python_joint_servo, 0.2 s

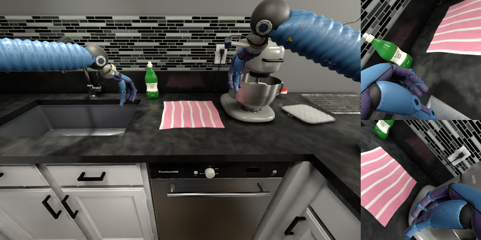R joints 108 50 -72 112 -106 94 -122, 706 -217 1119, -2 0 -100, 100 1 -2, 23, tips 15 23 144, 23 61 142, 6 61 142, -10 62 137. L joints 130 45 -122 94 101 -47 19, 844 253 1003, -2 0 -100, -89 45 2, 57, tips 15 -1 143, 23 -73 142, 6 -73 142, -10 -74 137. Torso joints 248. Camera 149 -1 1312, 86 -1 -52, -1 -100 0
right.servo_j([1.883, 0.869, -1.258, 1.948, -1.850, 1.637, -2.126])
right.gripper.move(0.023)
right.move_thumb(0.015, 0.023, 0.144)
right.move_index(0.023, 0.061, 0.142)
right.move_middle(0.006, 0.061, 0.142)
right.move_ring(-0.010, 0.062, 0.137)
left.servo_j([2.274, 0.787, -2.121, 1.632, 1.769, -0.824, 0.323])
left.gripper.move(0.057)
left.move_thumb(0.015, -0.001, 0.143)
left.move_index(0.023, -0.073, 0.142)
left.move_middle(0.006, -0.073, 0.142)
left.move_ring(-0.010, -0.074, 0.137)
torso.move(0.248)

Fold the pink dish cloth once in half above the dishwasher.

right.servo_j([1.842, 0.870, -1.281, 1.958, -1.892, 1.598, -2.112])
right.move_thumb(0.015, 0.022, 0.144)
left.servo_j([2.330, 0.740, -2.169, 1.733, 1.644, -0.827, 0.628])
left.gripper.move(0.042)
left.move_thumb(0.015, -0.009, 0.144)
left.move_index(0.023, -0.065, 0.142)
left.move_middle(0.006, -0.063, 0.142)
left.move_ring(-0.010, -0.063, 0.137)
